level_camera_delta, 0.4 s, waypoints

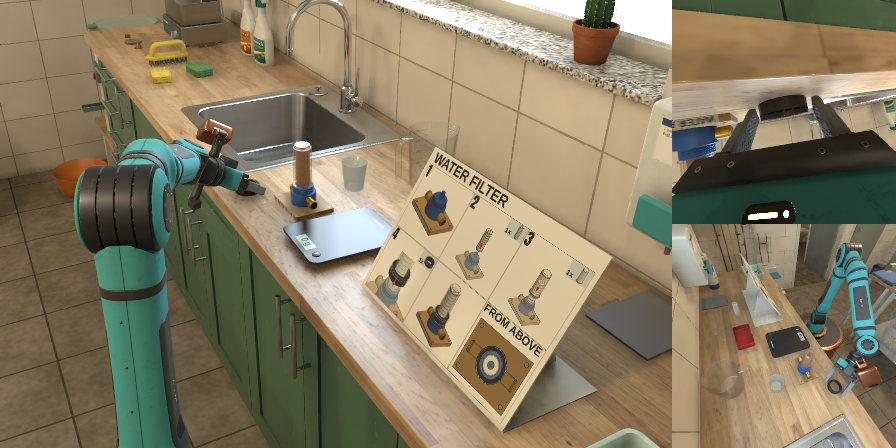R -212 754 1492, 50 58 65, -79 1 61, 74. Base. Camera 771, 0 50 87, 100 0 0

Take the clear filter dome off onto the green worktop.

R500496498
